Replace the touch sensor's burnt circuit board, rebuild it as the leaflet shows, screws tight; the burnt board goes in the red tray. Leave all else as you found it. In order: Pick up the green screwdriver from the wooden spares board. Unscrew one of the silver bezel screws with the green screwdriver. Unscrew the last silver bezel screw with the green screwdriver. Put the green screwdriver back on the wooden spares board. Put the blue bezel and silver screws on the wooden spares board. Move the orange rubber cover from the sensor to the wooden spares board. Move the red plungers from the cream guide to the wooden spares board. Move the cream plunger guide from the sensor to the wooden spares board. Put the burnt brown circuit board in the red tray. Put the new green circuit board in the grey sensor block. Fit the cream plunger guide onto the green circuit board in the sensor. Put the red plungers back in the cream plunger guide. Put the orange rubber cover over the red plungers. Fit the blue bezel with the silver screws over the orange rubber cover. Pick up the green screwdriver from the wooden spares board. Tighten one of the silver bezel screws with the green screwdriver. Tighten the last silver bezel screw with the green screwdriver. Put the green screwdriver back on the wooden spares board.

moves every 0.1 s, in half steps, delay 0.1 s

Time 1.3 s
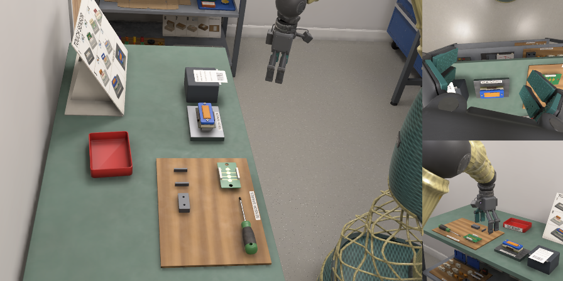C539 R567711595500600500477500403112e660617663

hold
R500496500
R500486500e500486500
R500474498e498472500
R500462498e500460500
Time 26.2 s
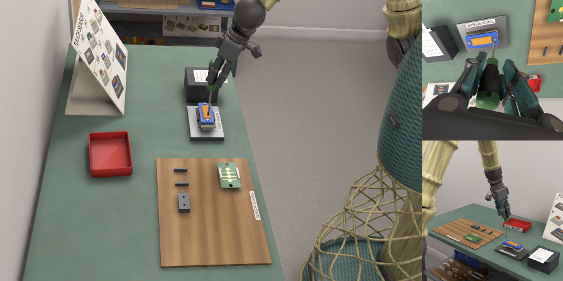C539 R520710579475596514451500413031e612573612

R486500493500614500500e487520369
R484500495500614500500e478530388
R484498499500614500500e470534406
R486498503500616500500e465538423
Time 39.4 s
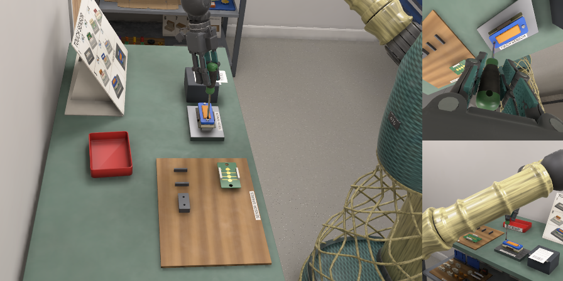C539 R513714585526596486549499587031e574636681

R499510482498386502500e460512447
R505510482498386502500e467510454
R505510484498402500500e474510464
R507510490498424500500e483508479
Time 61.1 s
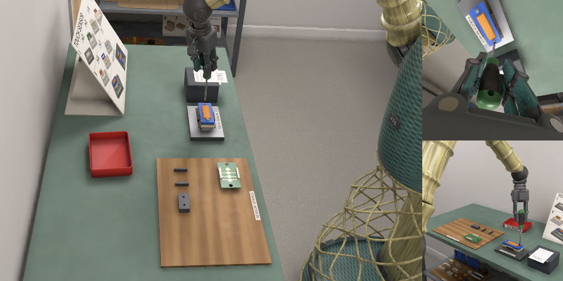C539 R512715601512596527410499544030e599583596

R518510499498382498500e535470571
R518510503498382496500e534472593
R518508507498382496500e528478614
R517508509500382496500e523490636
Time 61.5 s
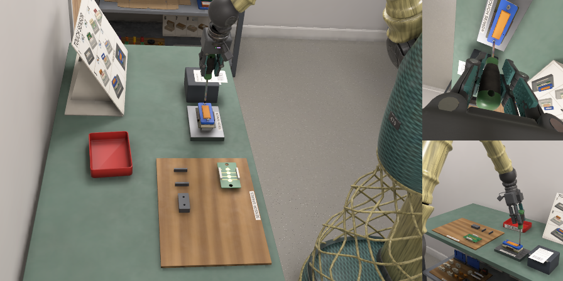C539 R516715600486595527409498458030e608576612

R513508511500386494500e515504655
R509508513501398492500e507520665
R509508515500408494500e500536668
R507508515500414494500e498552672
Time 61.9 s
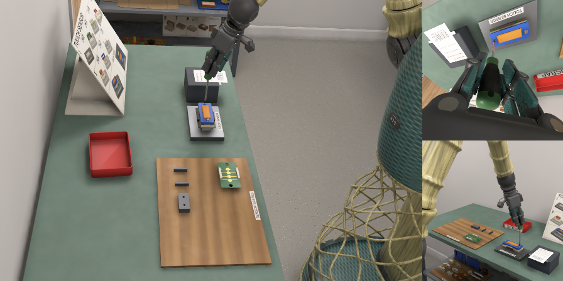C539 R518715602471595512460500408030e611576635

R505510516500420494500e492568668
R503510516500424494500e491582664
R501510518500424494500e487594653
R497510514502422494500e484604639
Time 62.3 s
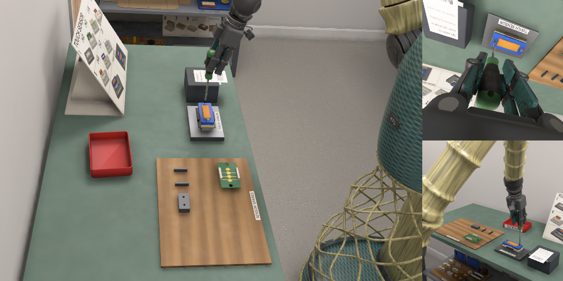C539 R519715605470595491528500404030e611593678

R495510514502422496500e482608619
R493510512502420498500e479608599
R491510509502418500500e475604576
R487510507502416500500e472594556
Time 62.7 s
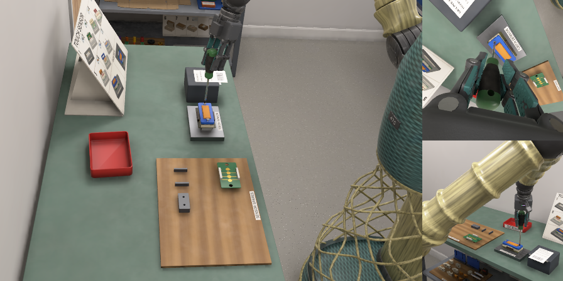C539 R518714608482596477577499436030e608616700

R486510505500414500500
R486510503500414502500
R488510499500412504500
R488510497500410504500
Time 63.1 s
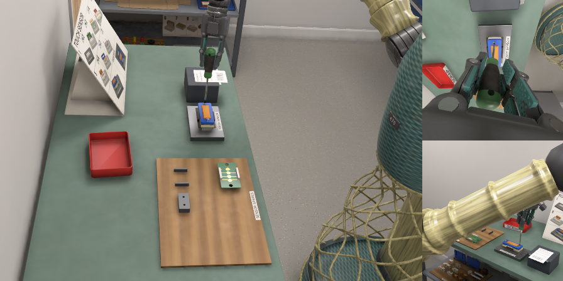C539 R515714609498596471599499487030e602628705

R486510495500408502500e449536482
R487510491500404502500
R489510491498400502500
R491510487498398502500
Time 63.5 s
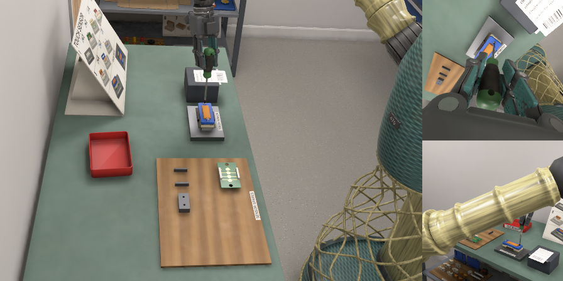C539 R511714608519596478578499562030e588635698

R493510481500392502500e445514452
R497510480500388502500
R499510482498386500500
R505510482498388500500e466508464
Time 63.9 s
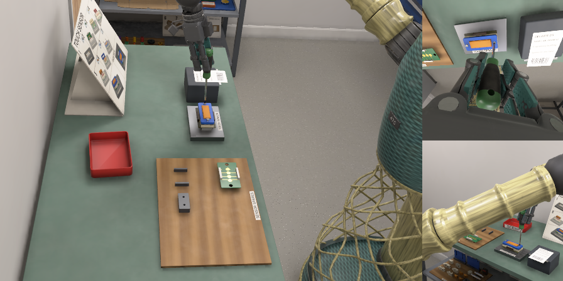C539 R510714605529596499508499600030e578635686

R505510486498404498500e476510474
R507508490498428498500e487508487
R506508496498460498500e494506496
R504508500498486498500
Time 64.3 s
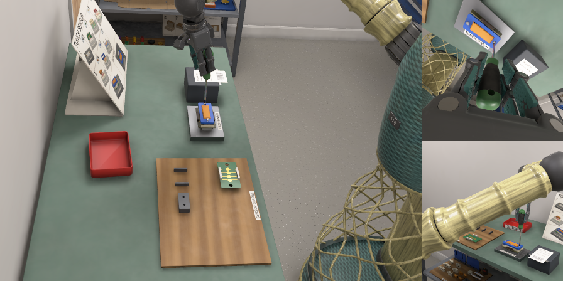C539 R511714602523596517447498585030e575636682

hold
hold
R502494502498506498500
R502480504498516498500
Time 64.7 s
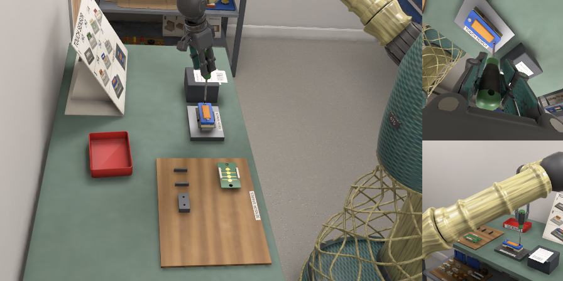C539 R510714602523596517445499584030e575636682

R499474510498536498500
R495480512500560498500
R497488514500588500500e522498528
R501496514502606500500e533502542
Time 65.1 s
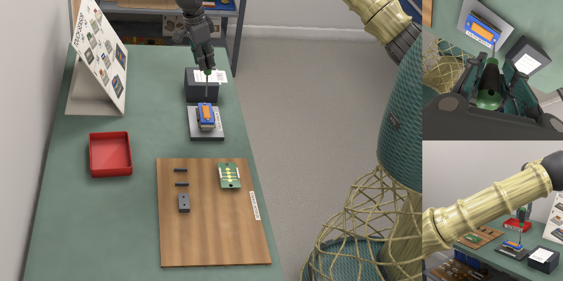C539 R510710604529596506478500598030e578635686

R507498519500612500500
R509498515500610500500
R511498511500608500500
R513498509500604500500e555494550
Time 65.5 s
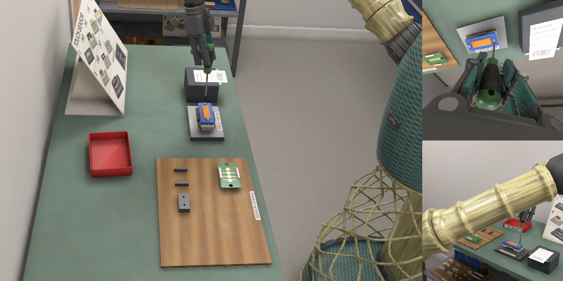C539 R511710607525596486549500587030e585634694

R516498507500598500500e557492546
R516498505500594500500e554484536
R516498501500592500500e552474526
R516498497500590500500e547464513
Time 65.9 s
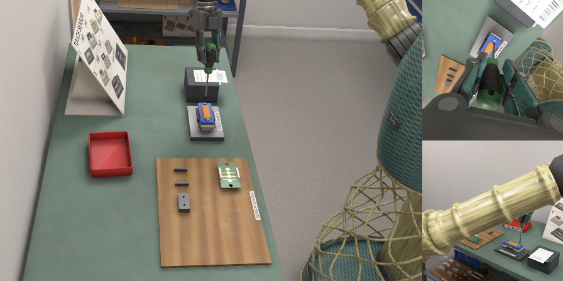C539 R514710609508596472596500528030e598631704

R514498495500590498500e542452499
R513498493500588498500e537438481
R513498489502588500500e533424462
R513496487502586500500
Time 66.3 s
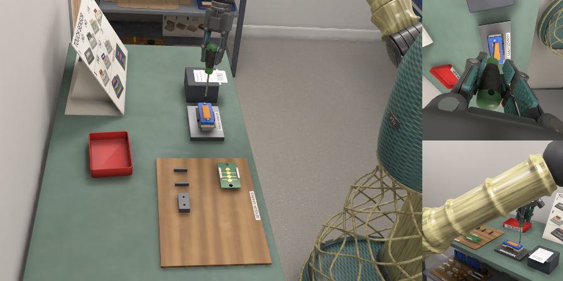C539 R517710609489596472592499461030e607621704

R511496489500584500500
R505498488500584498500e515394401
R503498486502584498500e508396380
R505498486502582500500
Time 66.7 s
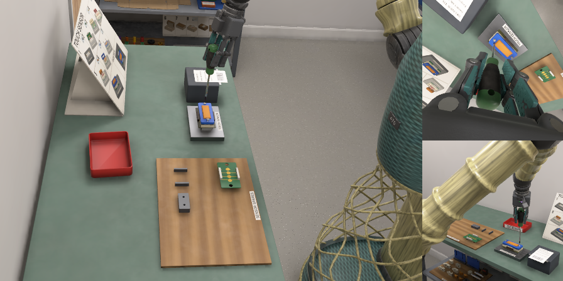C539 R519710606474596487543499410030e612594680

R503498488500580500500
R499494486500580500500e500428354
R497498484502584500500e495444347
R495500486502588500500e493458347
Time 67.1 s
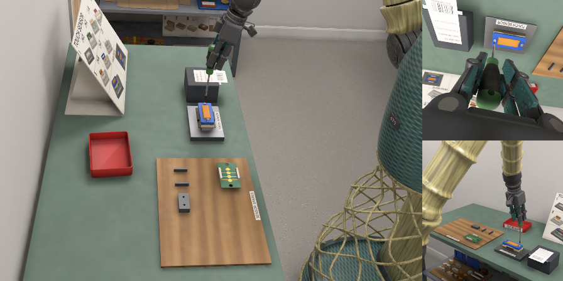C539 R519710603471596505482500402030e613578648

R493498487500594500500
R489496487500604500500
R483498491500614498500e470504360
R482500493500616500500e464518383
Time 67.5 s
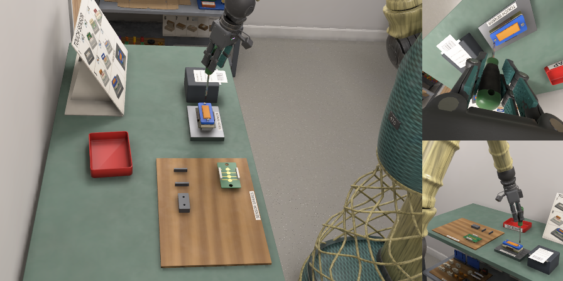C539 R517710601480596521426500433030e611574623

R482500499500614500500e461526403
R484498505500614500500e457532421
R483498507500616500500e454534439
R483500507502616500500e455536453
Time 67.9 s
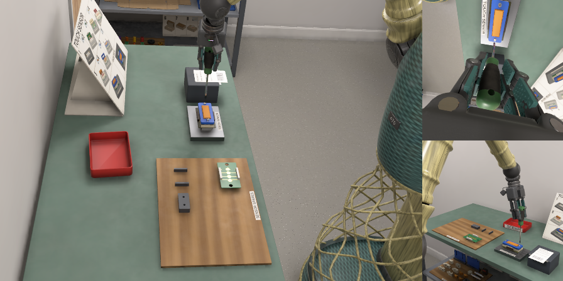C539 R514710600504596528401500515030e603579601

R485500509502604498500e462532469
R493500512500584500500e473524482
R495500510500556500500e484512493
R498498504500524500500
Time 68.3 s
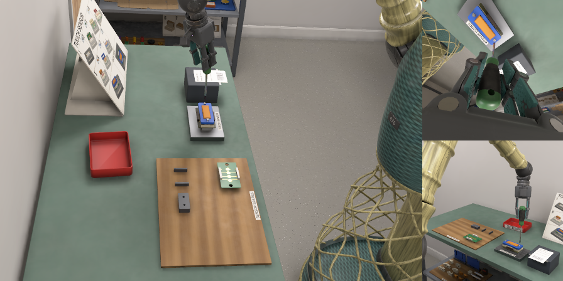C539 R510710602525596516445500583030e595586593

R500498502500506500500
R502500500
hold
hold
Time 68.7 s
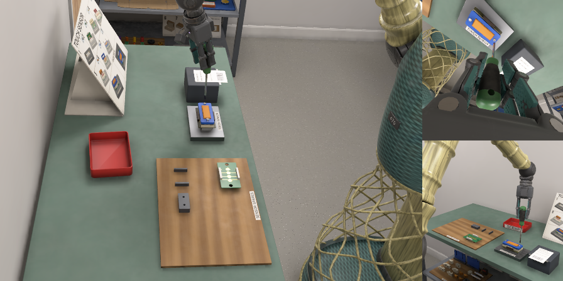C539 R510710603526596514450500587030e595587593

hold
R502498498
hold
hold
R500500498
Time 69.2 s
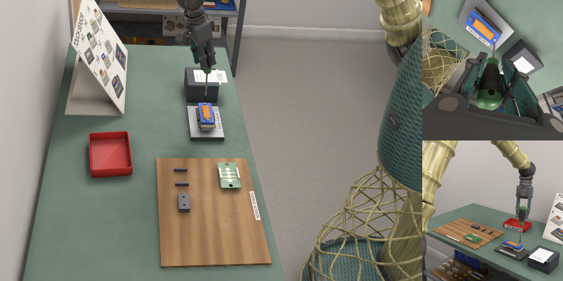C539 R510710603525596515450500586030e595586593

hold
R500502500
R500512500
R500522498
R500524498
